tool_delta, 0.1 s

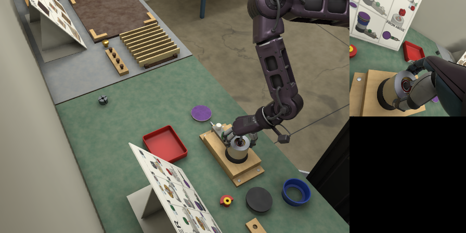R 200 762 508, 1 100 0, -99 1 11, 56, tips 14 6 105, 20 74 105, 5 74 105, -8 34 54, -18 33 49. Base. Camera 861, 0 78 63, 100 0 0

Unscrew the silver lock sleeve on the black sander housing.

R498500501500500439485t499515499i499492500m500490499r500500498l500500499 B500500500
